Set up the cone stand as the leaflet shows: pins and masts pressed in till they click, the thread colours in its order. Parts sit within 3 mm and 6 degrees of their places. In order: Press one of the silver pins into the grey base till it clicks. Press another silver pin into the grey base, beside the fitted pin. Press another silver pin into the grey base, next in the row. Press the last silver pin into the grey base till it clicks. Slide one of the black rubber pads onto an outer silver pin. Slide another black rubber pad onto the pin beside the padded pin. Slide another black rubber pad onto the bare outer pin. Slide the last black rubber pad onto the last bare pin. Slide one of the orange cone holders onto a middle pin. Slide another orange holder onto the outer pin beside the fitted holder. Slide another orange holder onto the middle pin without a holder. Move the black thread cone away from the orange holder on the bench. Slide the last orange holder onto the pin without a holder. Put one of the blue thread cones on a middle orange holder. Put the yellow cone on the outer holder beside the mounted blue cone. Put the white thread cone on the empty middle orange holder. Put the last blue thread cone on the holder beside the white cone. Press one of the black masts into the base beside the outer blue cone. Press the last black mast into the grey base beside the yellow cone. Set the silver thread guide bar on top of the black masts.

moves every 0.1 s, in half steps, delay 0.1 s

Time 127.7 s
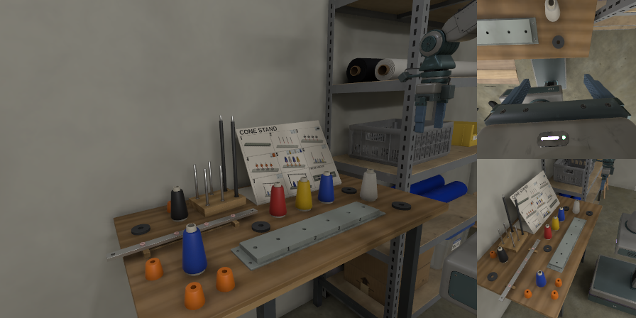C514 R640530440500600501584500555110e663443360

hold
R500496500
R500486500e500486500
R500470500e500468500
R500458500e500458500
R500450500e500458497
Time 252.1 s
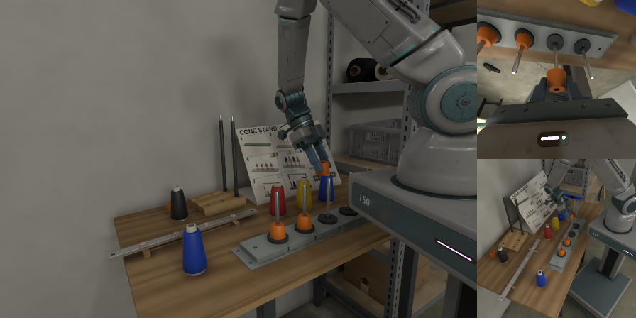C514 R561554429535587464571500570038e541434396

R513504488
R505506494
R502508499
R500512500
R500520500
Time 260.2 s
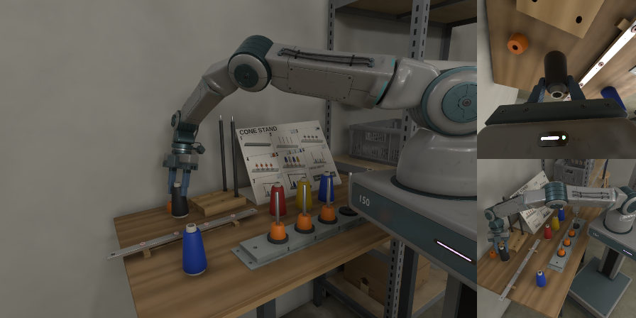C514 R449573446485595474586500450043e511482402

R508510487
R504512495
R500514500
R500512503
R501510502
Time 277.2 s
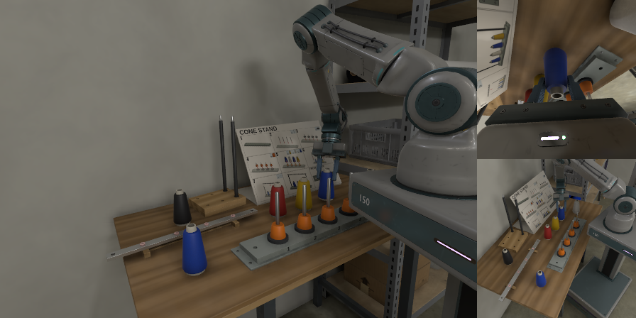C514 R576574473480592466586500450043e555459441

R493462478500496500500
R493474480
R497486490500498500500
hold
hold
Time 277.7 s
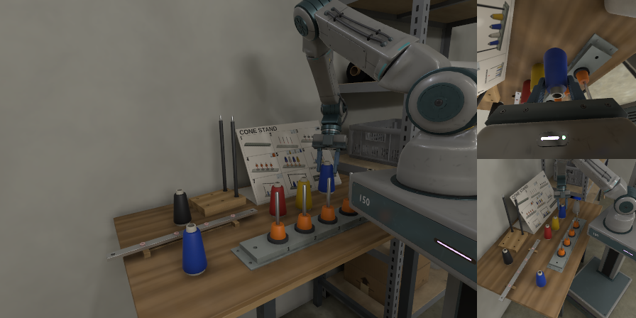C514 R575567468481592466588501452043e555451435

hold
R496488488500498500500
R492474473500496500500
R486454451500492500500
R480436433499488498500
R478424421499484498500
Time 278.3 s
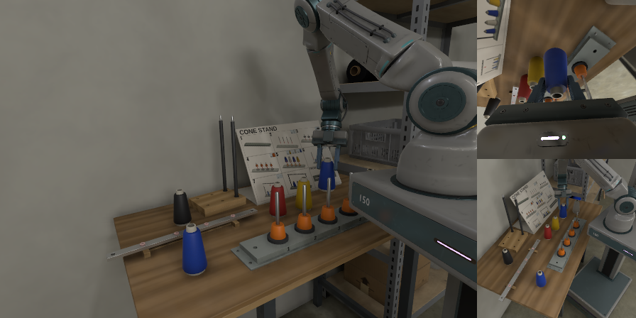C514 R573562463482592466589501455043e554445429

R478422417500482500500
R477426420498482501500
R479432426497482500500
R484448445497486500500
R490466463500490500500
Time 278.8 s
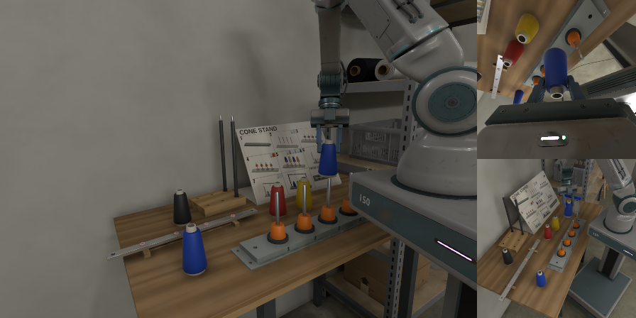C514 R567543442488592463595500469043e559426404

R495484484
hold
R500500500
hold
hold
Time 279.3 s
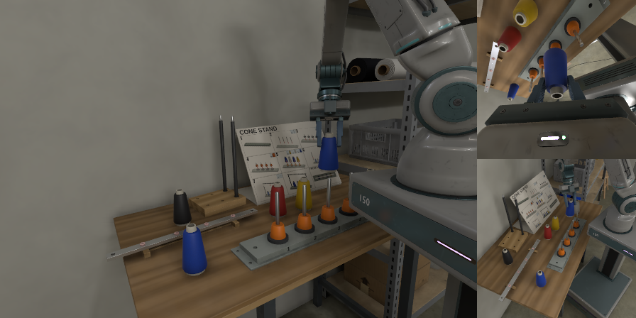C514 R566538437489592463596500474043e563422398

hold
hold
R497498490
R495500476
R491500464
R490502460
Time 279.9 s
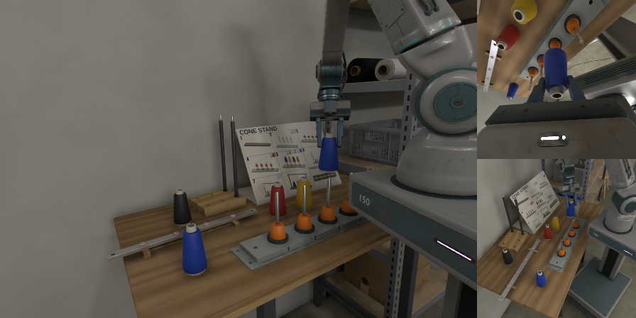C514 R565538434489592463596500474043e564421396

R490508463
R492514469
R496526481
R498538491
R499556498e449534536
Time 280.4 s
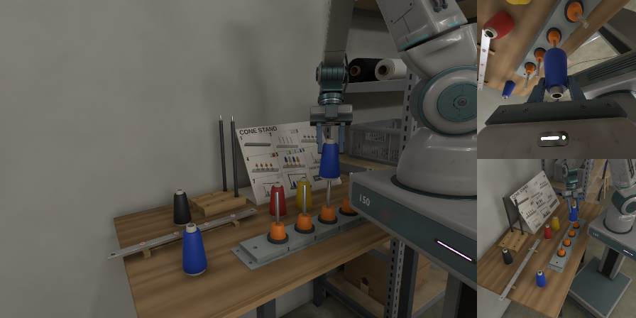C514 R563542426489592463596500474043e565419393

R500570500
R500576500
R500574500500500500500
R500566500
R500556500
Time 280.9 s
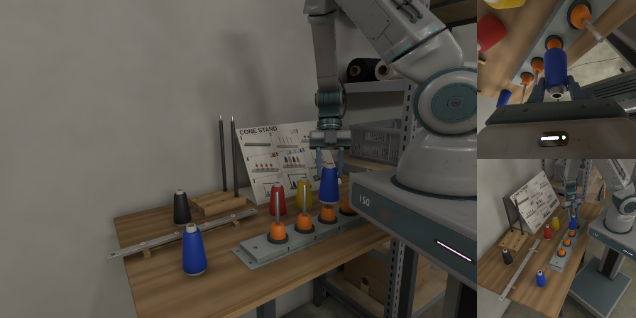C514 R563560425490592462597500474043e551431406

R502540499
R502528499
R500516500
hold
hold
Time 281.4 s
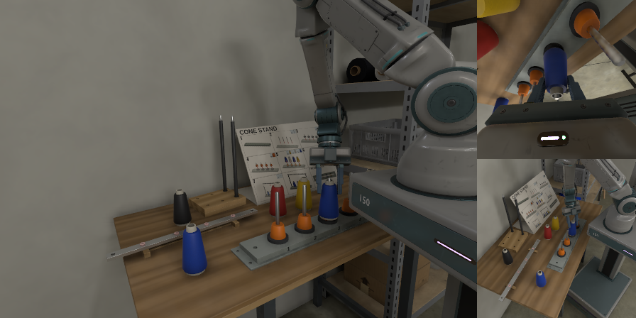C514 R563570425490592462596500474043e547438414

hold
R500500500
hold
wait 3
R497502500
R497506500
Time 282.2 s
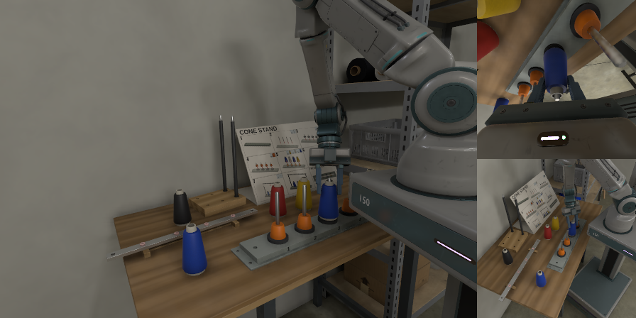C514 R563571425490592462596500474043e547438414

R500510500500500500524
hold
hold
hold
R500498500
R502486506
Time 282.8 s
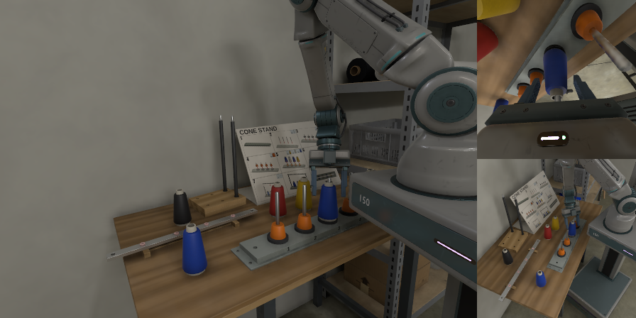C514 R563572425490592462597500474067e547440415

R504472515
R506464531502496499500
R504464549503492500500
R497474572504486499500
R487484590506482498500
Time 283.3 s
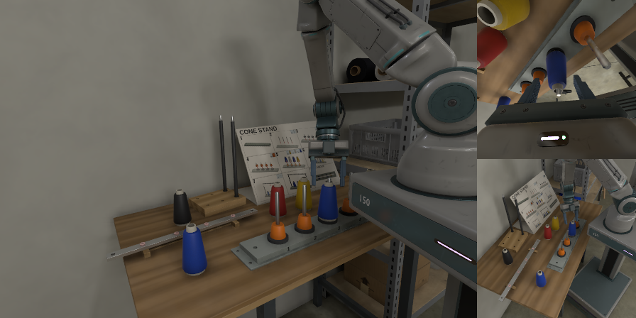C514 R564565432491593463597501476067e549436412

R475494596506482498500
R465502594507484500500
R465506584507484500500e474536522
R468506571507484500500
R477504552507488500500
